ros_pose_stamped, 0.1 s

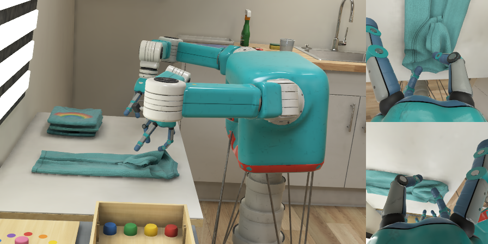R 409 -129 865, 5 14 -99, -83 56 3, 29, tips 0 -21 123, 96 0 108, 0 21 123, -96 0 108. L 367 66 836, 22 -17 -96, 81 -52 28, 33, tips 0 23 123, 96 0 109, 0 -23 124, -96 0 109. Base. Camera 380 1572 1343, -6 -96 -28, -100 4 8
right_pose: {position: {x: 0.4087, y: -0.1288, z: 0.8648}, orientation: {x: -0.465, y: 0.882, z: 0.048, w: 0.055}}
right_gripper: {position: 0.0286}
right_thumb: {thumb_x: 0.0000, thumb_y: -0.0208, thumb_z: 0.1234}
right_index: {index_x: 0.0964, index_y: 0.0000, index_z: 0.1081}
right_middle: {middle_x: 0.0000, middle_y: 0.0213, middle_z: 0.1233}
right_ring: {ring_x: -0.0964, ring_y: 0.0000, ring_z: 0.1084}
left_pose: {position: {x: 0.3669, y: 0.0659, z: 0.8358}, orientation: {x: 0.869, y: 0.473, z: 0.056, w: 0.130}}
left_gripper: {position: 0.0326}
left_thumb: {thumb_x: 0.0000, thumb_y: 0.0231, thumb_z: 0.1234}
left_index: {index_x: 0.0959, index_y: 0.0000, index_z: 0.1086}
left_middle: {middle_x: 0.0000, middle_y: -0.0230, middle_z: 0.1237}
left_ring: {ring_x: -0.0963, ring_y: 0.0000, ring_z: 0.1085}
base: {forward: 0.0000, left: 0.0000, turn_left: 0.000}

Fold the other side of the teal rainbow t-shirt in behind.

right_pose: {position: {x: 0.3982, y: -0.1331, z: 0.8633}, orientation: {x: -0.473, y: 0.879, z: 0.041, w: 0.048}}
right_gripper: {position: 0.0288}
right_thumb: {thumb_x: 0.0000, thumb_y: -0.0204, thumb_z: 0.1234}
right_index: {index_x: 0.0965, index_y: 0.0000, index_z: 0.1080}
right_middle: {middle_x: 0.0000, middle_y: 0.0205, middle_z: 0.1232}
right_ring: {ring_x: -0.0958, ring_y: 0.0000, ring_z: 0.1086}
left_pose: {position: {x: 0.3642, y: 0.0603, z: 0.8235}, orientation: {x: 0.887, y: 0.433, z: 0.064, w: 0.149}}
left_thumb: {thumb_x: 0.0000, thumb_y: 0.0226, thumb_z: 0.1234}
left_index: {index_x: 0.0965, index_y: 0.0000, index_z: 0.1080}
left_middle: {middle_x: 0.0000, middle_y: -0.0226, middle_z: 0.1236}
left_ring: {ring_x: -0.0958, ring_y: 0.0000, ring_z: 0.1085}
base: {forward: -0.0001, left: 0.0000, turn_left: 0.000}
